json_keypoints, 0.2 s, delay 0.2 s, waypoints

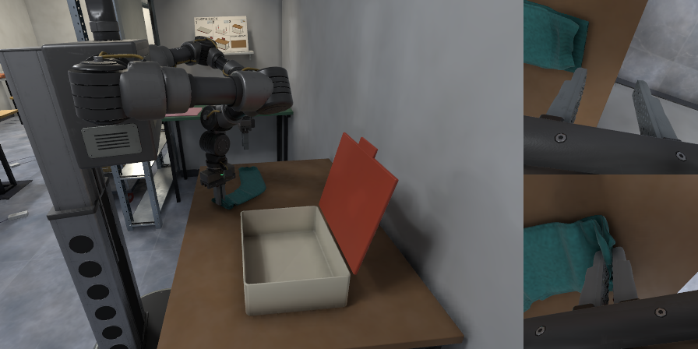R 291 13 24, 0 2 -100, -87 -49 -1, 7. L 451 343 93, -1 -8 -100, 7 99 -8, 50. Base. Camera 214 -906 546, 22 88 -43, 97 -25 -3
{"right": {"points": [291.4, 11.4, 143.6, 302.9, 19.7, 23.7, 279.7, 6.8, 23.5]}, "left": {"points": [452.6, 352.1, 213.1, 453.8, 377.9, 90.8, 449.1, 308.3, 96.1]}, "base": [0.0, 0.0, 0.000]}

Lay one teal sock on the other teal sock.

{"right": {"points": [325.1, 37.6, 193.9, 334.3, 57.1, 75.4, 317.7, 43.4, 73.8]}, "left": {"points": [452.8, 350.9, 213.2, 454.1, 377.4, 91.0, 449.4, 307.8, 95.9]}, "base": [0.0, 0.0, -0.001]}
